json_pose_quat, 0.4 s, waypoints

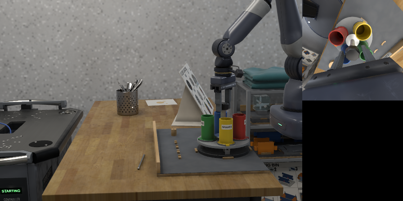R 390 61 186, 0 0 -100, 68 73 0, 56. Base. Camera 752 1704 534, -5 -98 -19, -100 6 -3
{"arm": {"position": [0.390, 0.061, 0.186], "rotation": [0.002, -0.367, -0.930, 0.000], "gripper": 0.056}, "base": [0.000, 0.000, 0.000]}

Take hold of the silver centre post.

{"arm": {"position": [0.389, 0.060, 0.186], "rotation": [0.001, -0.093, -0.996, 0.000]}}
